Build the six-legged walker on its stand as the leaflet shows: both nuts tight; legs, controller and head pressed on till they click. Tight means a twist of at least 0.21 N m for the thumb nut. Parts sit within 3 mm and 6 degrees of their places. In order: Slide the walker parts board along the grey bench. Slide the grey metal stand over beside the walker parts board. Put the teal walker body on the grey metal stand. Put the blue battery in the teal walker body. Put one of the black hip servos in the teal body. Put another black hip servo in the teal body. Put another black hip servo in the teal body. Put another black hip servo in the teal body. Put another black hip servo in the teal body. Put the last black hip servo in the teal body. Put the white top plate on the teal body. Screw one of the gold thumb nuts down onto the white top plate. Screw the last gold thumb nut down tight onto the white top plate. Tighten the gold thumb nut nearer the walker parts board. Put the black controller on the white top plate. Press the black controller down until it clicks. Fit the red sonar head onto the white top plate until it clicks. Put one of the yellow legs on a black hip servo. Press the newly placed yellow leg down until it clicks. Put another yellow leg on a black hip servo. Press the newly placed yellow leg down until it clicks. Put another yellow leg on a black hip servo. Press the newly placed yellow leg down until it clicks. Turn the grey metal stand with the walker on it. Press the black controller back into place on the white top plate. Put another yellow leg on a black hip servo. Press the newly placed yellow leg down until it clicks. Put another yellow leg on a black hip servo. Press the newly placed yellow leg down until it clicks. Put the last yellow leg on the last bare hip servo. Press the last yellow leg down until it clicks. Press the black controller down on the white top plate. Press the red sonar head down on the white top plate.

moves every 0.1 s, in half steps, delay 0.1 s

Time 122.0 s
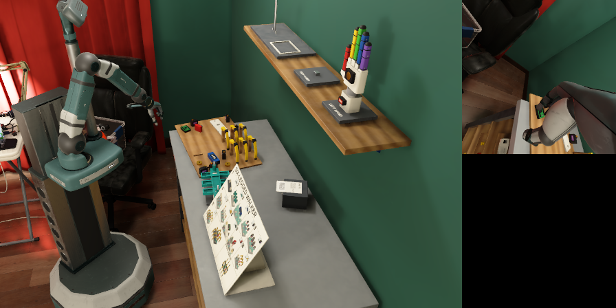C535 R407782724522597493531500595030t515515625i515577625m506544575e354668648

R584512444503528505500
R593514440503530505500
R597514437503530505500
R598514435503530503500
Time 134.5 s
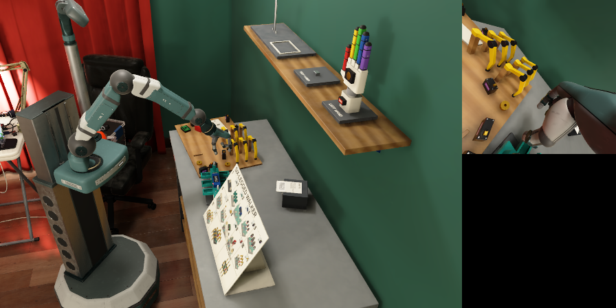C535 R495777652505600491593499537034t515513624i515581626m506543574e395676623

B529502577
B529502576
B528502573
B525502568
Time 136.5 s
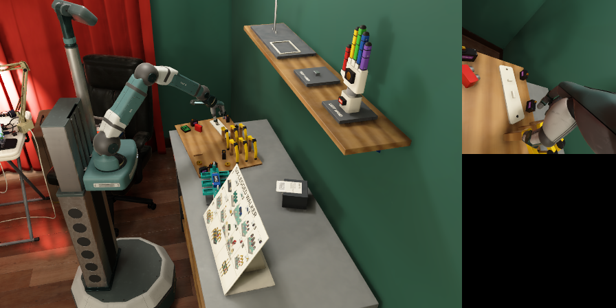C535 R490780727521597490550498587034t515513624i515581626m506543574e413681652

R507516571491468482500
R507516571492468481500
R507516571491470479500
R507518571491470479500
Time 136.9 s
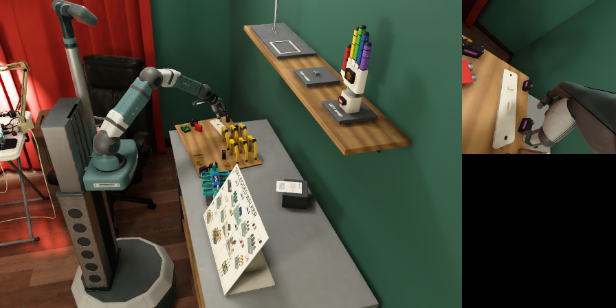C535 R493783742537592490528500596034t515513624i515581626m506543574e416690661

R508518572491470479500
R508516572491470479500
R508516572490470477500
R508518572490470477500
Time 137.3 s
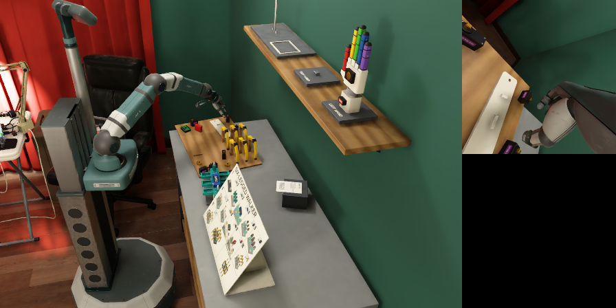C535 R495787757552585493506505600034t515513624i515581626m506543574e418701669

R507518571493472478500
R506516564494474479500
R506516556494478482500
R504524535496486488500
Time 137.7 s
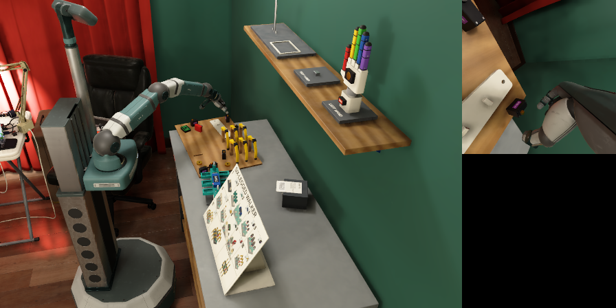C535 R497790772565576499487512598034t515513624i515581626m506543574e419715677

R502530516499494493500
R499518506
R498506501
R500500500500500500500
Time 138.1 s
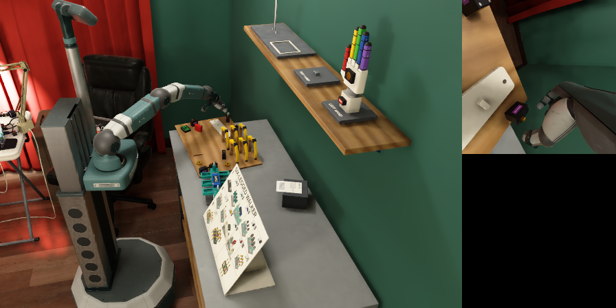C535 R498795775569573502483514598034t515513624i515581626m506543574e420724679

hold
hold
hold
R502510499
R503522498
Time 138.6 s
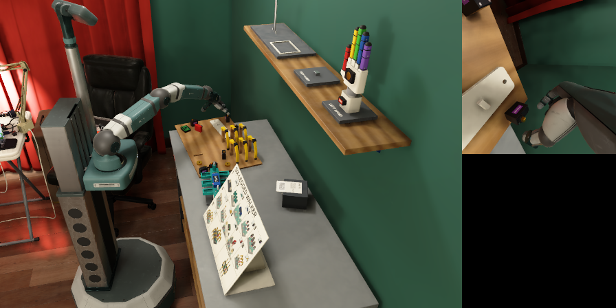C535 R498795775568573502483514598034t515513624i515581626m506543574e420724679

R503530498
R502530499
R500526500
R500522500
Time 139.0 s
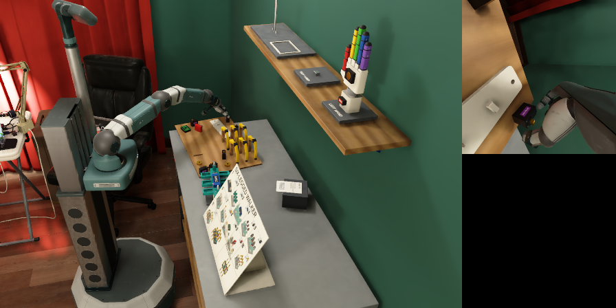C535 R499801775568573501483514598034t515513624i515581626m506543574e420727680

R500512500
hold
hold
Rt500505500i500495500
hold
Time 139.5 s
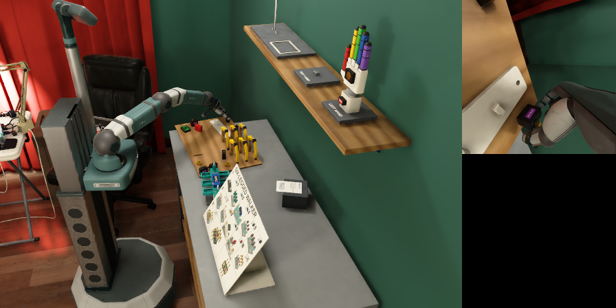C535 R499803775569573501483514598034t515513624i515581626m506543574e421729680

Rt500505500i500495500
Rt500504500i500494500
Rt500504500i500494500
Rt500504500i500494500
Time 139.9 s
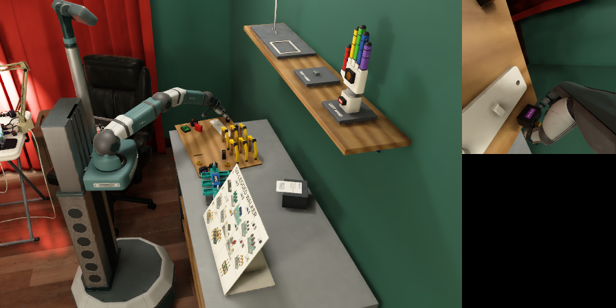C535 R499803775569573501483514598025t515519624i515574626m506543574e421729680

Rt500500499i500498500
Rt500507499i501491498m500500499
Rt501515497i502484496m500500497
Rt501520496i502480494
